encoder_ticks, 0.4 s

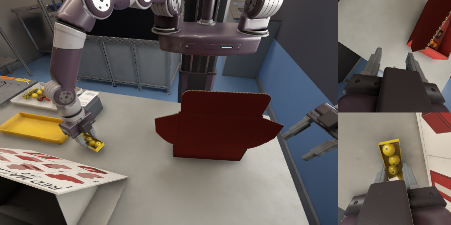R joints 33 76 4 67 0 33 -101, 477 -458 45, 0 0 -100, 92 -38 0, 37. L joints 20 40 51 48 47 55 -125, 535 221 170, 17 -57 -80, -95 -31 2, 60. Torso joints 872. Base. Camera 815 -118 527, -73 -5 -68, -8 100 0
2423,2910,2095,2809,2053,2423,902,37,2280,2499,2628,2598,2582,2668,627,60,872,0,0,2048

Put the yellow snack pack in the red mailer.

2307,2688,2209,3094,2058,2256,1183,30,2280,2499,2628,2598,2582,2668,628,60,872,0,0,2048
